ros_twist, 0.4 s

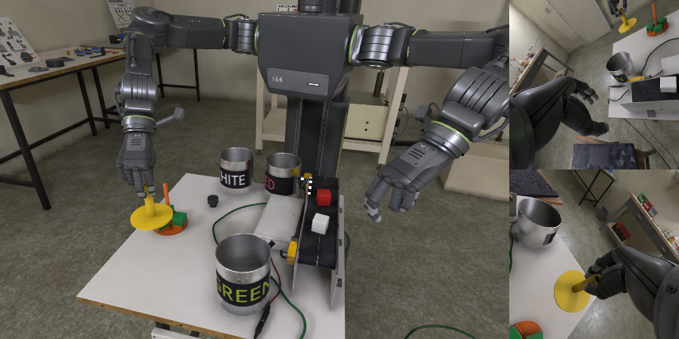R 642 -101 847, 1 0 -100, 82 57 0, 8, tips 12 27 104, 21 44 105, 5 50 105, -9 36 47, -18 35 43. L 548 340 902, 0 0 -100, -77 64 0, 44, tips 13 -11 104, 20 -68 106, 5 -68 105, -8 -34 55, -19 -34 49. Base. Camera 1010 344 1196, -77 -42 -48, -48 87 2

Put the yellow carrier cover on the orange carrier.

right_twist: {linear: {x: -0.114, y: -0.065, z: 0.052}, angular: {x: 0.00, y: 0.00, z: 0.00}}
right_gripper: {position: 0.000}
right_thumb: {thumb_x: 0.000, thumb_y: 0.000, thumb_z: 0.000}
right_index: {index_x: 0.000, index_y: 0.000, index_z: 0.000}
right_middle: {middle_x: 0.000, middle_y: 0.000, middle_z: 0.000}
right_ring: {ring_x: 0.000, ring_y: 0.000, ring_z: 0.000}
right_little: {little_x: 0.000, little_y: 0.000, little_z: 0.000}
left_twist: {linear: {x: -0.001, y: -0.001, z: 0.001}, angular: {x: 0.00, y: 0.00, z: 0.00}}
left_gripper: {position: 0.044}
left_thumb: {thumb_x: 0.000, thumb_y: 0.000, thumb_z: 0.000}
left_index: {index_x: 0.000, index_y: 0.000, index_z: 0.000}
left_middle: {middle_x: 0.000, middle_y: 0.000, middle_z: 0.000}
left_ring: {ring_x: 0.000, ring_y: 0.000, ring_z: 0.000}
left_little: {little_x: 0.000, little_y: 0.000, little_z: 0.000}
cmd_vel: {linear: {x: 0.000, y: 0.000}, angular: {z: 0.000}}
